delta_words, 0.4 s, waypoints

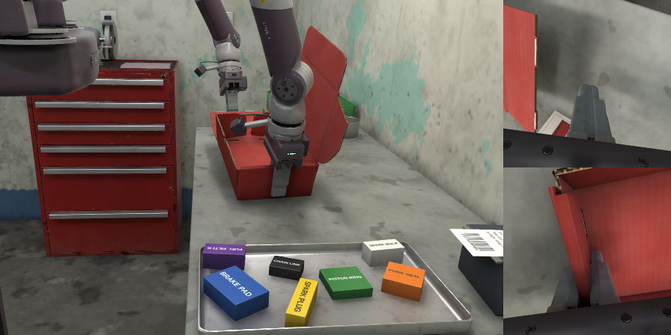R 61 329 856, -6 97 25, -24 -25 94, 13. L -44 282 1276, 11 91 -40, -22 42 88, 0. Base. Camera 358, 1 32 95, 100 -3 0

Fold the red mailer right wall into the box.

R right 0 tipaway 0 close 7 L right 5 down 5 near 21 tipaway 0 B500500500
